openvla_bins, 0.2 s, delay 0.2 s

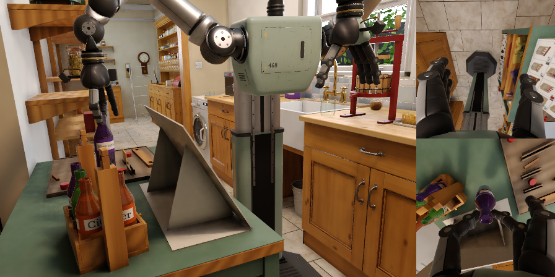R -298 -57 854, 5 97 24, -8 -24 97, 16, tips 0 -17 144, 23 78 145, 0 17 146, -23 88 141. L 348 -148 774, 5 97 23, -96 11 -27, 126, tips 0 76 145, 23 -74 147, 0 -74 147, -23 -74 147. Base. Camera 1227, -5 -97 -23

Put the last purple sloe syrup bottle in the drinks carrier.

150 128 100 129 131 129 3 128 128 128 128 128 128 128 128 128 128 128 128 128 128 128 128 128 128 255 128 128 128 128 128 128 128 128 128 128 128 128 128 128 128
